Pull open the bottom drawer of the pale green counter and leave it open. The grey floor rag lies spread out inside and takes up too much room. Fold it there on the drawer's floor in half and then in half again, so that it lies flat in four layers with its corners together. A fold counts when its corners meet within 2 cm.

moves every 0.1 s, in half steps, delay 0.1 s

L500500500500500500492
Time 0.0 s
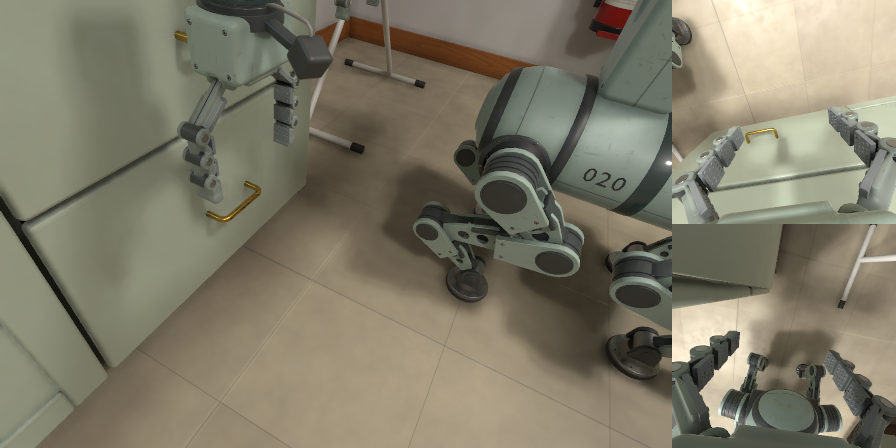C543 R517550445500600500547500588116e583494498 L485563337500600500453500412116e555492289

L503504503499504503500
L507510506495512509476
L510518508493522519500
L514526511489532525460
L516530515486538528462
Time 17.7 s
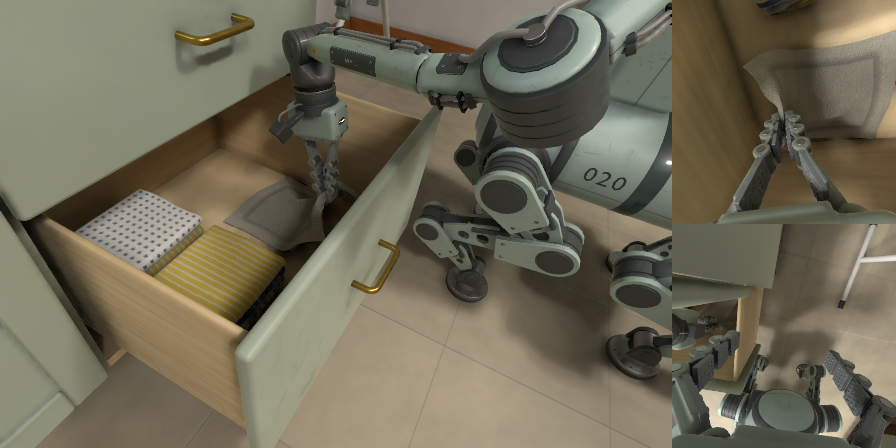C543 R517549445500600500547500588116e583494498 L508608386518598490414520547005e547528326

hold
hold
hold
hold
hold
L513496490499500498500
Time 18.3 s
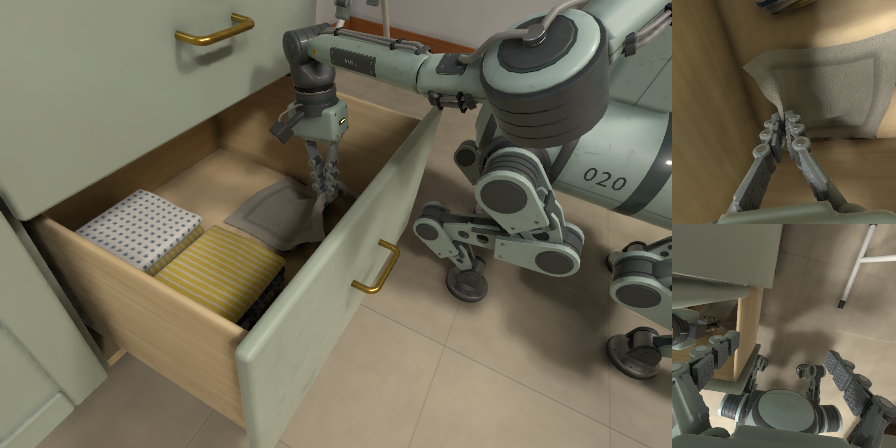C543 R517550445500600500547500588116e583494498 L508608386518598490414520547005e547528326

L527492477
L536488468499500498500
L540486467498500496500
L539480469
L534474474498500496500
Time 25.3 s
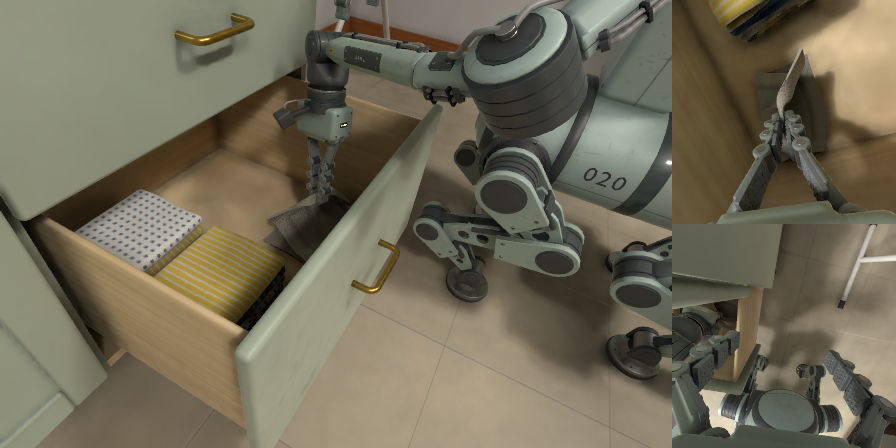C543 R517550445500600500547500588116e583494498 L505612389500597476425516564005e545530332

hold
hold
hold
hold
hold
L506512504503498497500
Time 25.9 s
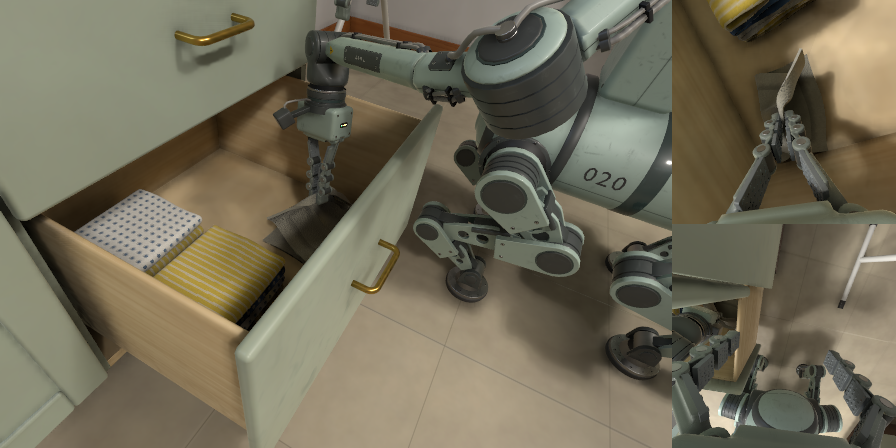C543 R517550445500600500547500588116e583494498 L505612389500597476425516564005e545530332

L512526508505498491500
L516534510505498487500
L516534510502498486500
L515532509503498488500
L510526507502498490500
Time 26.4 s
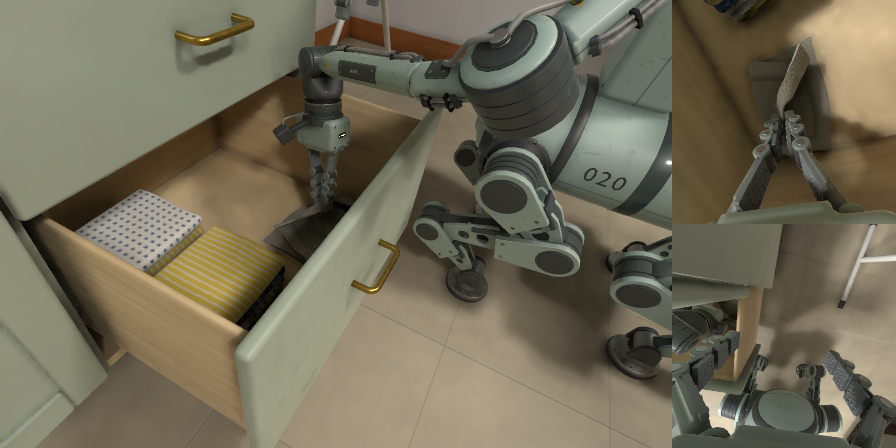C543 R517550445500600500547500588116e583494498 L508619391511597479426522563005e546533337

L506514504
L501504502
hold
hold
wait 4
L505484491502506499500
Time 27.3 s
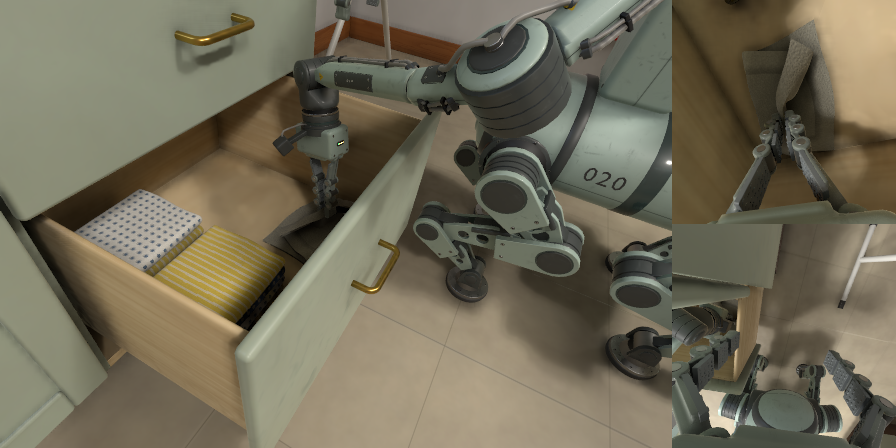C543 R517550445500600500547500588116e583494498 L509622391514597480426524563005e547533338

L509470481502510499500
L514464474504514498500
L521464469503518497500
L524468465504518498500
L526474466505518498500
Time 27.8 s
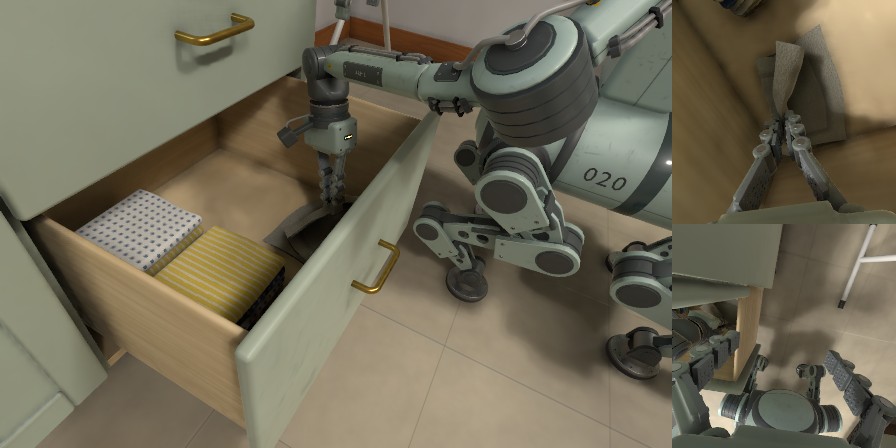C543 R517550445500600500547500588116e583494498 L513614385512597481434522572005e548529325

L524480470505516496500
L520486476503512497500
L511492486
L502496495500502500500
L500500500
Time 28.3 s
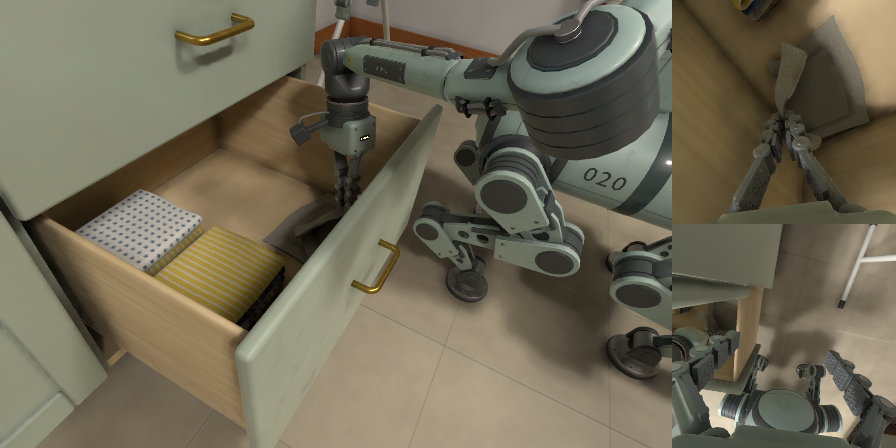C543 R517550445500600500547500588116e583494498 L518609379512598483443521579005e549525317

hold
hold
hold
hold
hold
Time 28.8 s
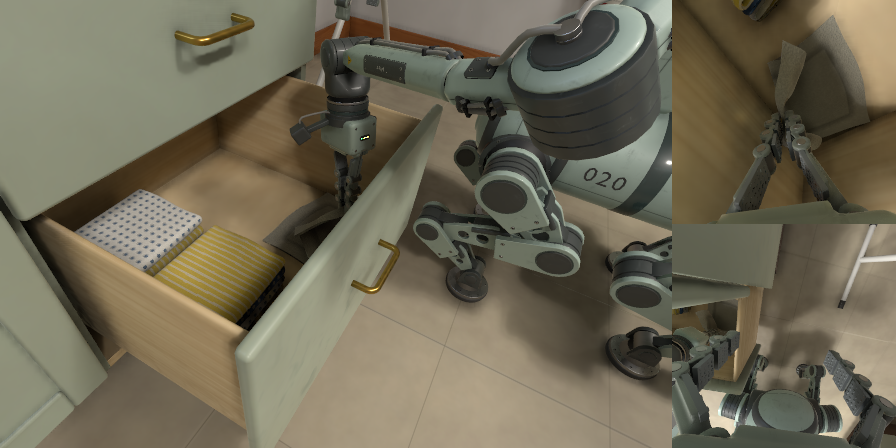C543 R517550445500600500547500588116e583494498 L518609379512598483443521579005e549525317

hold
hold
hold
hold
hold
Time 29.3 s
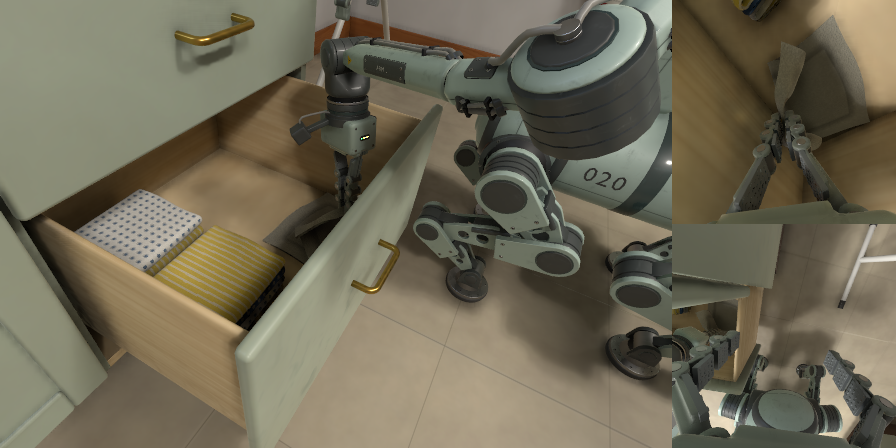C543 R517550445500600500547500588116e583494498 L518609379512598483443521579005e549525317

hold
hold
hold
L500500500500494500500
L500500500500486500500
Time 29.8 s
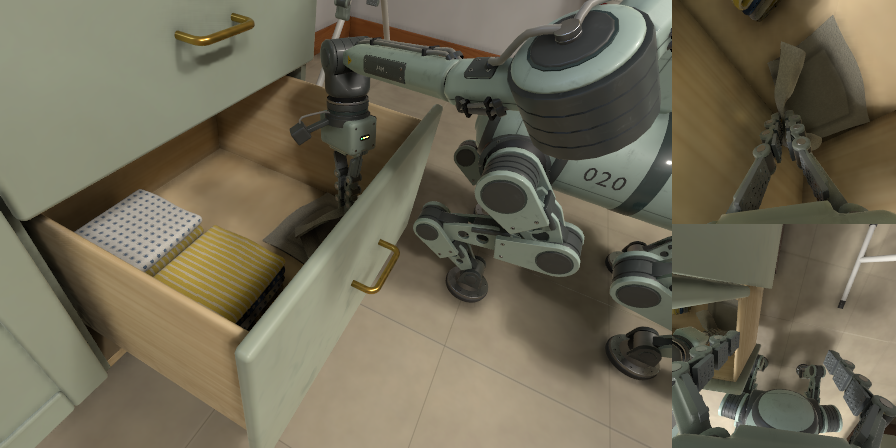C543 R517550445500600500547500588116e583494498 L518609379512598483442521579005e549525317

L499500498500476500500
L499500498500466500500
L501500497500462500500
L500500500500460500500
L499500498500460500500
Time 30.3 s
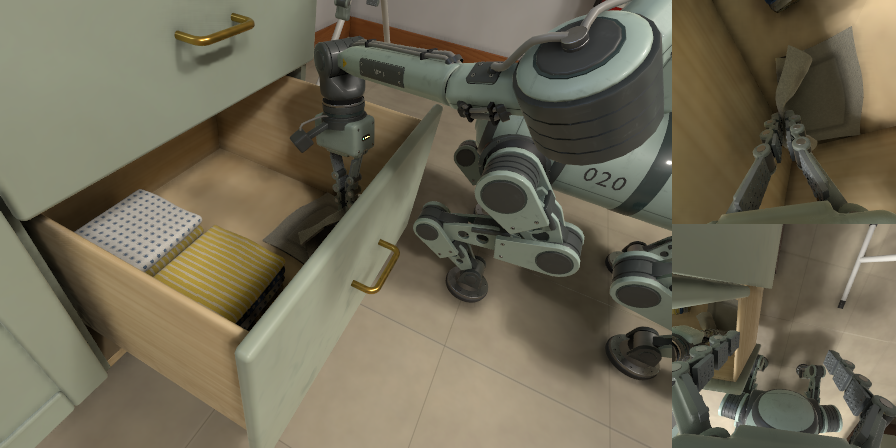C543 R517550445500600500547500588116e583494498 L518609378516598487423521560005e551526317

L500500500500464500500
L500500500500474500500
L500500500500482500500
hold
hold
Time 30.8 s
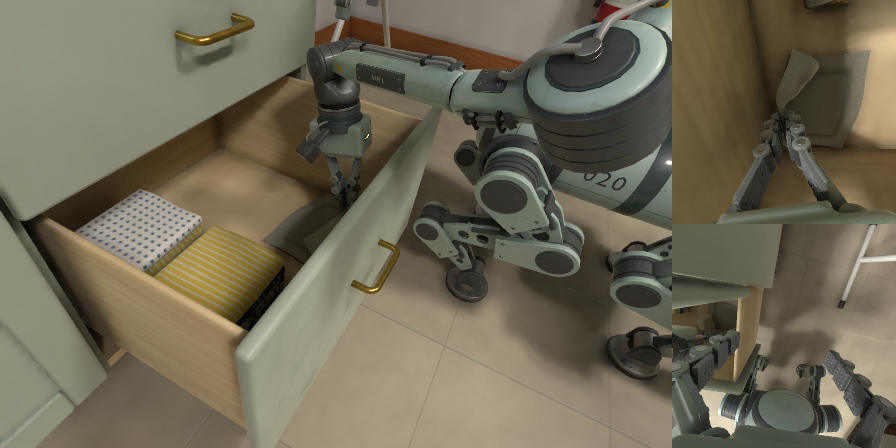C543 R517550445500600500547500588116e583494498 L518609378519598492410521538005e553527316

hold
hold
L500500500500498500500
hold
hold
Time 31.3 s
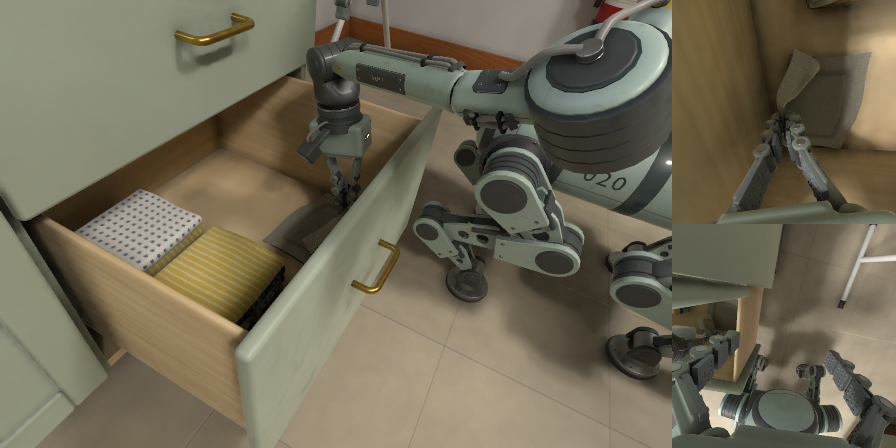C543 R517550445500600500547500588116e583494498 L518609378519598492410521537005e553527316

L493510510498502496500
L486520522497504493500
L481528531497504493500
L477532532497506497500
L479534531498506501500
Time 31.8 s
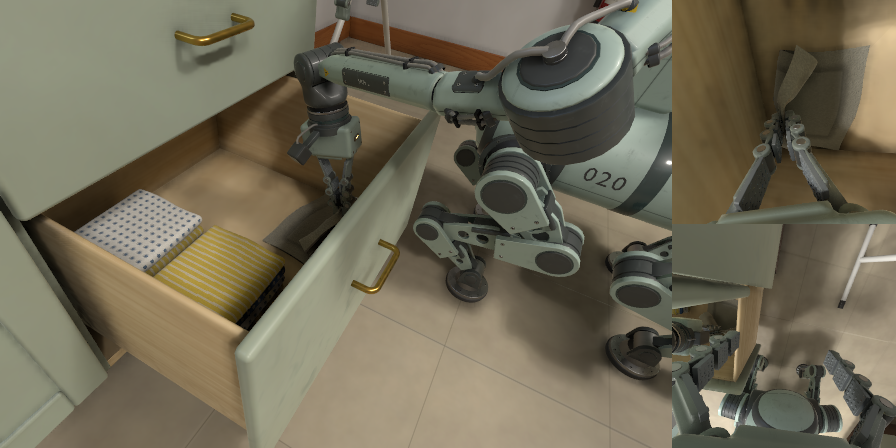C543 R517549445500600500547500588116e583494498 L514614383524597489412526539005e549531327

L481532526502506504500
L487530519502506504500
L491526515502506504500
L496514511
L499504503
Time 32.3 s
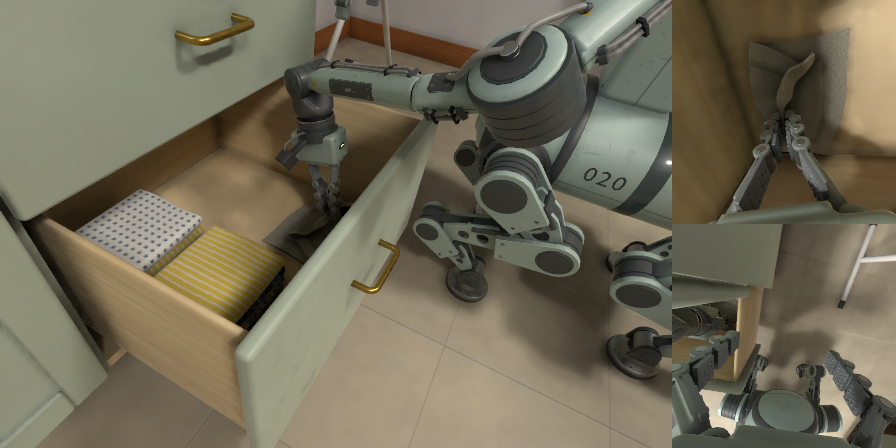C543 R517549445500600500547500588116e583494498 L511622389521597488414524544005e548533334

hold
hold
hold
hold
hold
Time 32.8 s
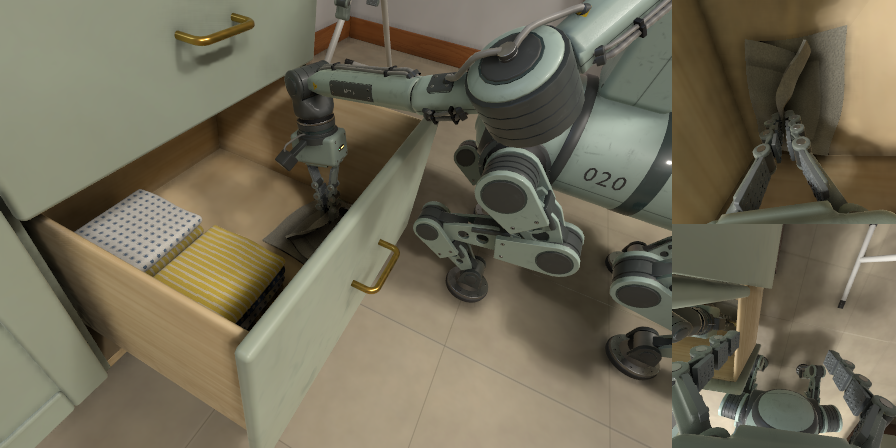C543 R517550445500600500547500588116e583494498 L511623389521597488414524544005e548534335

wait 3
L495508504500506500500
L491518509501510502500
L489520509501510502500
L489516509501508502500
L492508506
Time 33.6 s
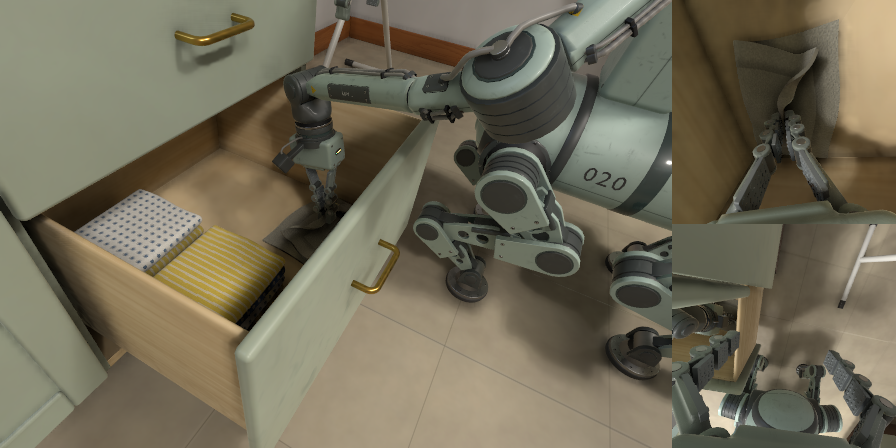C543 R517550445500600500547500588116e583494498 L509626391520597487416523550005e548534339

L499504503501502502500
hold
hold
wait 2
L500500500500500500538
hold
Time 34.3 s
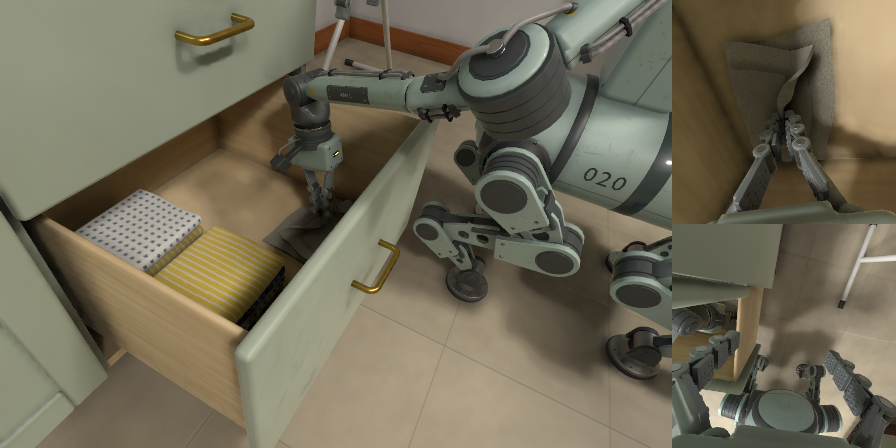C543 R517550445500600500547500588116e583494498 L508627392519597488417522551005e548534339

hold
hold
hold
hold
hold
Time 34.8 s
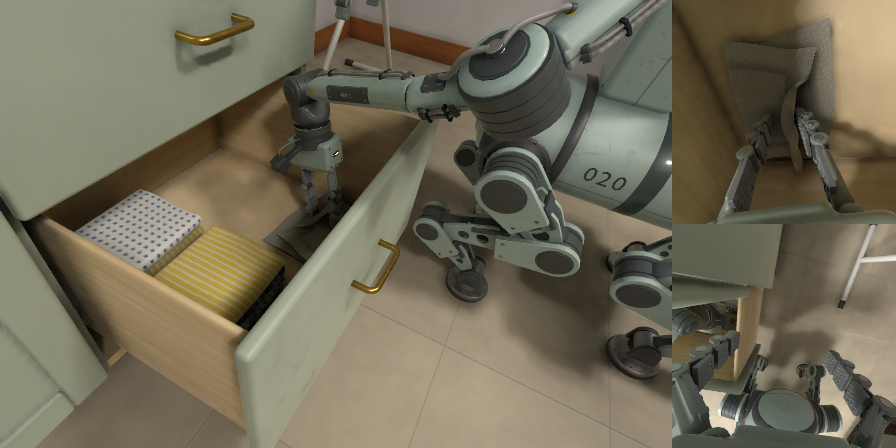C543 R517550445500600500547500588116e583494498 L508627392519597488417522551043e548535339

hold
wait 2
L494500505506504508500
L487500510512510517500
L480500518514514520500
L473496523515518519500
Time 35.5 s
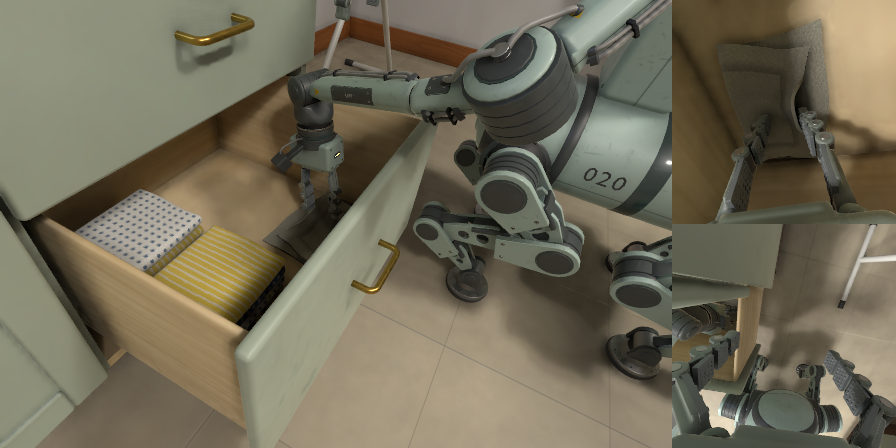C543 R517550445500600500547500588116e583494498 L506627393510599492418513556043e549534335

L471486519513526514500
L475476509507532510500
L491464491504538505500
L506458473503542501500
L509464467500548500500
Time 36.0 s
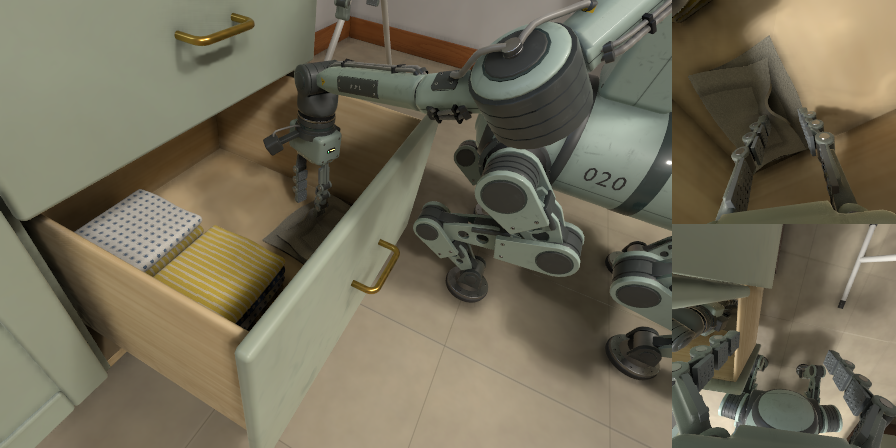C543 R517550445500600500547500588116e583494498 L501620395499600500438500578043e548530327

L510474474499552498500
L508480474499558498500
L507480473499560498500
L509480472499562498500
L508480474500562500497
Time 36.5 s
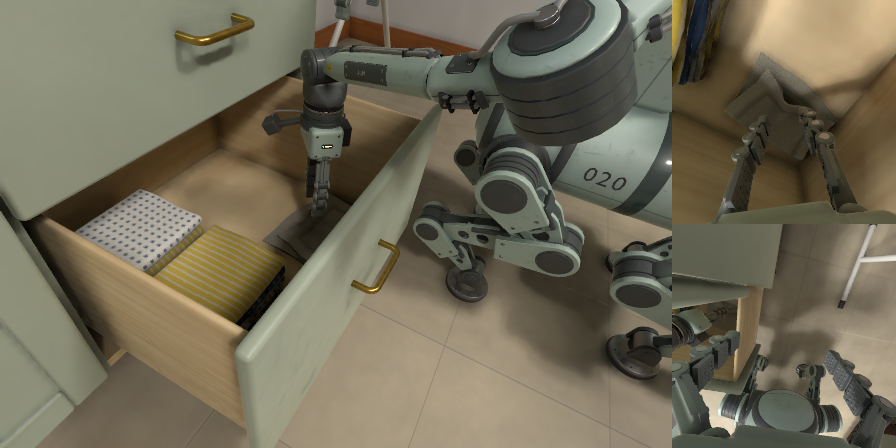C543 R517550445500600500547500588116e583494498 L504613387500600500486500599043e546522318

L508480474500562500500
L509480472499562498500
L509480472499558498500
L507482477500554500500
L506488484500542500500
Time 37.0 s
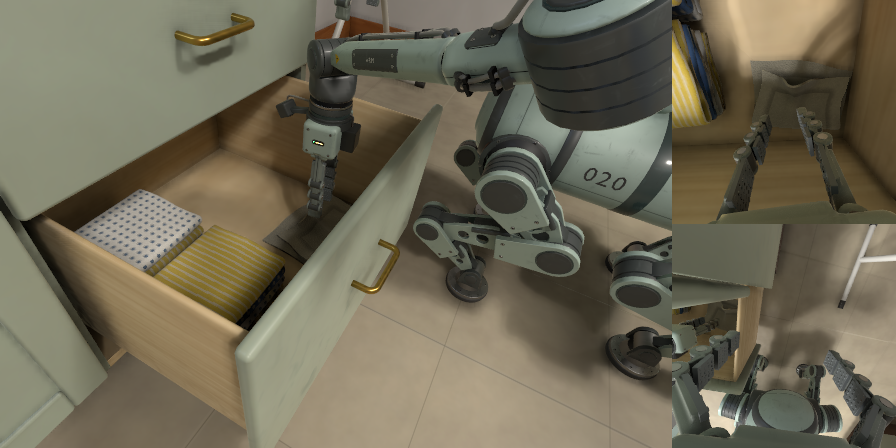C543 R517550445500600500547500588116e583494498 L506608379499600500543500590040e546514310

L505492487499528498500
L501494493499514498500
L499498498
hold
hold
